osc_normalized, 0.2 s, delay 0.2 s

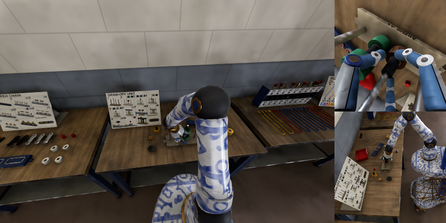R 479 8 949, 24 -38 -89, 16 92 -35, 47, tips 0 -17 146, 15 9 146, -52 30 147. Base. Camera 23 145 1622, 73 -6 -68, -8 -100 0

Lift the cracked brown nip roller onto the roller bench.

[-0.004, 0.001, -0.053, 0.000, 0.000, 0.000, 0.34, 0.000, 0.000, 0.000, 0.000, 0.000, 0.000, 0.000, 0.000, 0.000, 0.000, 0.000, 0.000]
